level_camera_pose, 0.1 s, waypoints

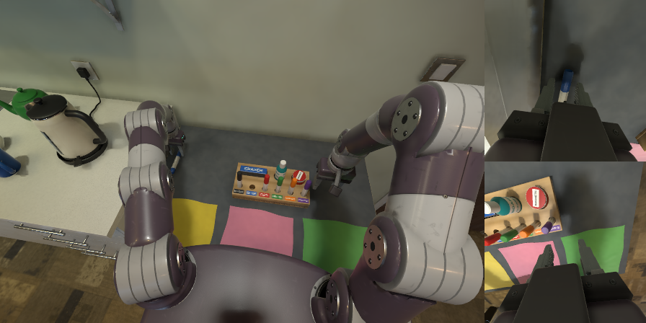R 269 632 349, 0 100 4, 98 1 -18, 50. L -290 781 604, 0 100 0, 99 0 -15, 40. Base. Head 10 55. Camera 1612, 0 82 58, 100 0 0
R567658337500600504598501482050 L428695401500600500599500485040 B500500500 E500500

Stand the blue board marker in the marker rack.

L428698401500600500599500485040
